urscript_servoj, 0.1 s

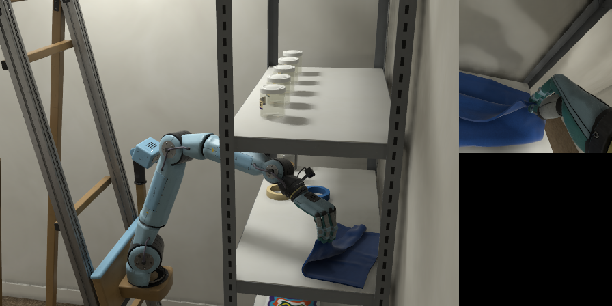R joints -13 15 -37 85 -8 28 20, 920 -282 1048, 29 -18 -94, 79 -52 34, 1, tips 14 37 125, 21 53 126, 4 52 127, -13 47 122, -28 48 109. Torso joints 344. Camera 941 -1700 1815, -20 92 -34, 98 20 -2
servoj([-0.2333, 0.2540, -0.6455, 1.4783, -0.1357, 0.4886, 0.3527])
rq_move(253)
set_thumb([0.014, 0.037, 0.125])
set_index([0.021, 0.053, 0.126])
set_middle([0.004, 0.052, 0.127])
set_ring([-0.013, 0.047, 0.122])
set_little([-0.028, 0.048, 0.109])
set_torso([0.344])

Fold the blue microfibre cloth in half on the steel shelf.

servoj([-0.2892, 0.2801, -0.7084, 1.4722, -0.2007, 0.4870, 0.4492])
rq_move(255)
set_thumb([0.016, 0.053, 0.120])
set_index([0.020, 0.044, 0.122])
set_middle([0.004, 0.046, 0.124])
set_ring([-0.013, 0.048, 0.122])
set_little([-0.028, 0.049, 0.109])
